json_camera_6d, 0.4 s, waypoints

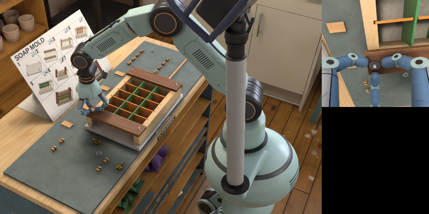R -263 14 1607, 0 75 66, 43 60 -67, 28, tips 0 -23 133, 19 10 133, -19 10 132. Base. Camera 1168, 1 -75 -66
{"arm": {"position": [-0.263, 0.014, 1.607], "rotation": [0.901, -0.288, 0.325, 0.434, 0.599, -0.673], "gripper": 0.028, "thumb": [0.000, -0.023, 0.133], "index": [0.019, 0.010, 0.133], "middle": [-0.019, 0.010, 0.132]}, "base": [0.000, 0.000, 0.000]}

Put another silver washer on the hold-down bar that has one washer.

{"arm": {"position": [-0.262, 0.010, 1.604], "rotation": [0.901, -0.288, 0.325, 0.434, 0.599, -0.673], "gripper": 0.031, "thumb": [0.000, -0.023, 0.133], "index": [0.021, 0.011, 0.133], "middle": [-0.021, 0.011, 0.132]}, "base": [0.000, 0.000, 0.000]}
